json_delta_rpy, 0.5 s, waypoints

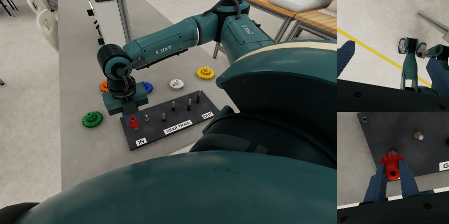R 359 -188 77, -1 0 -100, -39 -92 0, 20. L 376 347 339, 0 0 -100, 0 -100 0, 110. Base. Head -48 52. Camera 80 -56 474, 42 -46 -78, -74 -68 0

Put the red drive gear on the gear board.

{"right": {"position": {"x": 0.3, "y": -1.6, "z": -6.5}, "rotation": {"roll": 0.0, "pitch": 0.0, "yaw": 0.3}, "grip": 0.14}, "left": {"position": {"x": -0.1, "y": 0.0, "z": 0.0}}, "base": {"forward": -0.1, "left": -0.2, "turn_left": 0.0}}
